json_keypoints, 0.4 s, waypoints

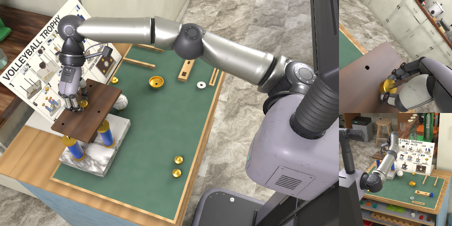R 599 10 224, -7 -2 -100, -3 100 -1, 20, tips 14 23 104, 20 56 105, 5 55 105, -9 37 47. Base. Camera 207 372 866, 19 -53 -83, -94 -33 -1
{"arm": {"points": [607.7, 12.1, 344.0, 599.9, -9.8, 224.5, 598.9, 30.2, 224.0], "thumb": [13.6, 22.9, 104.0], "index": [19.7, 55.9, 105.0], "middle": [4.6, 54.9, 105.0], "ring": [-8.6, 36.5, 47.1]}, "base": [0.0, 0.0, 0.000]}

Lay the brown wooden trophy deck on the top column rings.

{"arm": {"points": [606.2, 21.0, 333.9, 599.9, 5.9, 214.4, 598.3, 30.7, 213.9], "thumb": [15.6, 50.9, 93.0], "index": [17.6, 39.3, 99.0], "middle": [4.1, 40.2, 98.2], "ring": [-8.6, 36.6, 47.1]}, "base": [0.0, 0.1, 0.000]}
